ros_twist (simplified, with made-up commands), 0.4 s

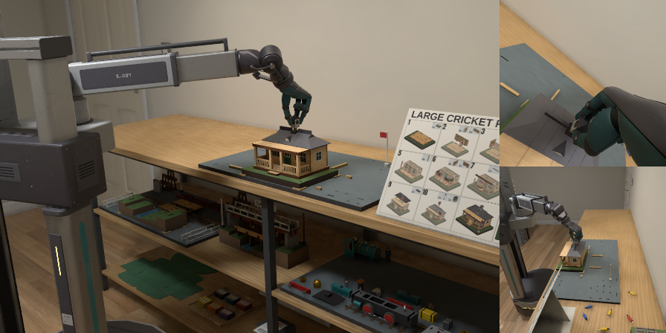R 417 -611 191, -4 1 -100, 89 -44 -4, 17, tips 15 31 122, 24 62 123, 6 63 123, -8 29 65, -17 31 58. Base. Camera -1271 -1240 550, 87 41 -27, 41 -91 -5

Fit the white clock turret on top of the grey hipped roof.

twist: {linear: {x: 0.001, y: -0.001, z: -0.023}, angular: {x: 0.00, y: 0.00, z: 0.00}}
gripper: {position: 0.002}
thumb: {thumb_x: 0.000, thumb_y: 0.000, thumb_z: 0.000}
index: {index_x: 0.000, index_y: 0.000, index_z: 0.000}
middle: {middle_x: 0.000, middle_y: 0.000, middle_z: 0.000}
ring: {ring_x: 0.000, ring_y: 0.000, ring_z: 0.000}
little: {little_x: 0.000, little_y: 0.000, little_z: 0.000}
cmd_vel: {linear: {x: 0.000, y: 0.000}, angular: {z: 0.000}}
